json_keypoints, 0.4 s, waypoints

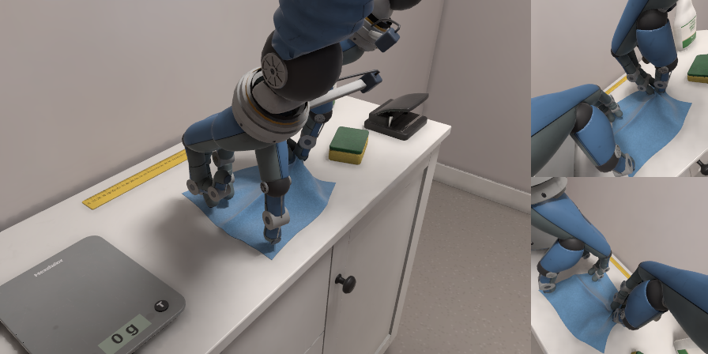R 759 -12 74, 0 0 -100, 93 36 0, 0, tips 27 61 199, 42 84 200, 12 83 200, -19 69 90. L 737 145 39, -1 0 -100, -99 16 1, 106, tips 26 -8 198, 42 -140 200, 11 -140 200, -18 -64 107. Camera 341 564 472, 54 -64 -55, -77 -64 -1
{"right": {"points": [758.9, -11.8, 194.4, 749.2, -15.4, 74.4, 767.9, -8.3, 74.4], "thumb": [26.6, 60.7, 198.6], "index": [42.3, 84.1, 199.9], "middle": [12.1, 83.1, 200.2], "ring": [-18.6, 68.9, 89.8]}, "left": {"points": [738.1, 144.7, 158.5, 675.1, 154.8, 39.0, 799.3, 134.9, 38.1], "thumb": [26.4, -8.5, 198.0], "index": [42.0, -140.0, 199.8], "middle": [11.1, -140.4, 199.7], "ring": [-18.3, -64.2, 106.7]}}

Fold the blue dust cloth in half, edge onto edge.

{"right": {"points": [759.0, -11.8, 194.2, 749.3, -15.5, 74.3, 768.0, -8.3, 74.2], "thumb": [28.3, 85.5, 189.7], "index": [39.1, 74.4, 195.7], "middle": [10.2, 71.6, 194.7], "ring": [-18.6, 68.3, 90.0]}, "left": {"points": [740.1, 144.5, 159.7, 689.7, 152.5, 40.1, 788.7, 136.7, 39.3], "thumb": [26.4, -22.1, 198.0], "index": [42.0, -126.6, 199.8], "middle": [11.0, -126.9, 199.8], "ring": [-18.3, -64.2, 106.3]}}
